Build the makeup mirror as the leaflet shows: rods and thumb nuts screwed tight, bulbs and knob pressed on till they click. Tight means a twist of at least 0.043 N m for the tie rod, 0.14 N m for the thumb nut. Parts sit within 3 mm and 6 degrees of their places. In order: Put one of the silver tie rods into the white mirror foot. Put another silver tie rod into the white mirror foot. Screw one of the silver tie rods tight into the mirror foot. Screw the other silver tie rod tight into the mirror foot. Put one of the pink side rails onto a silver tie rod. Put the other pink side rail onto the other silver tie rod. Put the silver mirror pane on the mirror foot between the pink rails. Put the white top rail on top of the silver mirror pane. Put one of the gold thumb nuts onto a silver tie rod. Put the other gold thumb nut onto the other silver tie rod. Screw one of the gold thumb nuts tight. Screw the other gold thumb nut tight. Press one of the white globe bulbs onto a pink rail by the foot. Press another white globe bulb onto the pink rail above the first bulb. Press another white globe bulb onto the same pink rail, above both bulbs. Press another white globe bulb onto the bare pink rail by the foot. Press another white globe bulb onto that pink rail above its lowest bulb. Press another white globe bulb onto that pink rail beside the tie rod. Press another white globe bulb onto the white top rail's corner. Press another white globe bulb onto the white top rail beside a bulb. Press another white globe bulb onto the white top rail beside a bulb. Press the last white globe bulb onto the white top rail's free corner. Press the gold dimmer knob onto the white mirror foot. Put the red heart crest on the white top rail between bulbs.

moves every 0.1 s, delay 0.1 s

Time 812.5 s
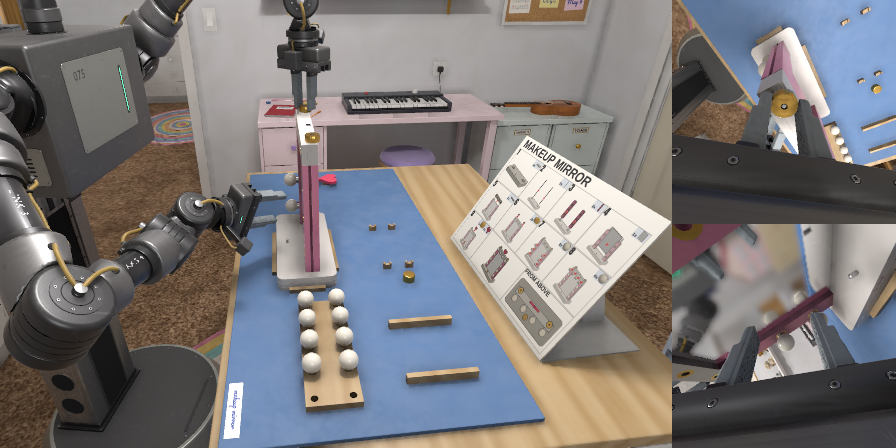C529 R469612470565528571458591503054e419590356 L483566504500600499582500443025e444481551

R515516441500499524500
R516516441499500524500
R516515442498502524500
R516515443497504523500
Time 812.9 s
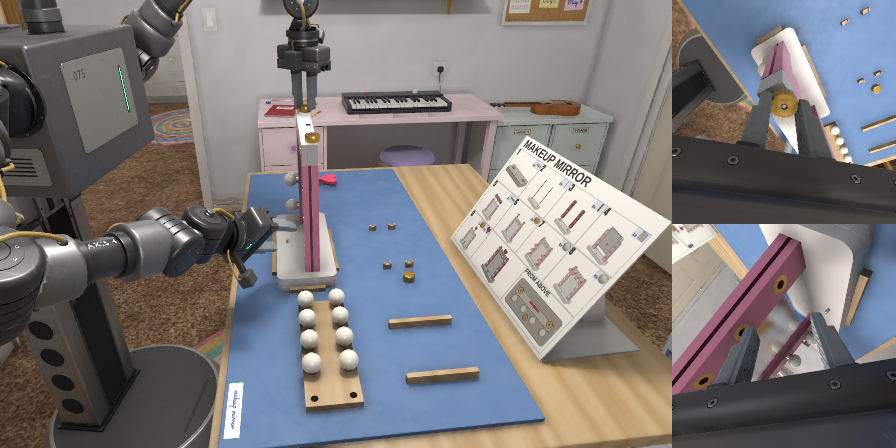C529 R475617445552546572431572503054e413569342 L483566504500600499582500443025e444481551

R517515441496505523500e490471489
R518515441496505523500
R518513441496505523500
R517513441495504523500
